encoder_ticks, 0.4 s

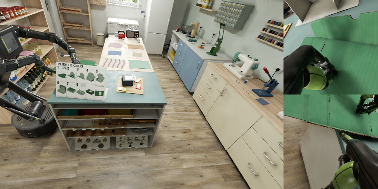R joints 85 52 -102 126 -117 62 -139, 375 -145 902, -20 -16 -97, 75 61 -26, 90, tips 15 -12 123, 27 146 94, 6 40 64, -10 38 59, -21 37 54. L joints 78 19 -94 62 97 -42 -22, 600 15 877, 0 0 -100, -50 86 0, 0, tips 14 -46 122, 21 -50 125, 5 -49 125, -13 -51 121, -27 -53 109. Torso joints 443. Base. Camera 1001 -1382 1701, 21 75 -63, 98 -17 12
3010,2644,893,3480,718,2754,466,90,15,-12,123,27,146,94,6,40,64,-10,38,59,-21,37,54,2940,2259,975,2757,3149,1567,1801,0,14,-46,122,21,-50,125,5,-49,125,-13,-51,121,-27,-53,109,443,0,0,2048

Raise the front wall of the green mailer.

3023,2633,907,3386,795,2727,348,91,15,-12,123,27,147,93,6,41,64,-10,38,59,-21,38,54,2919,2257,1009,2713,3193,1535,1686,0,19,-72,108,19,-33,117,5,-42,121,-13,-52,122,-28,-53,109,443,0,0,2048
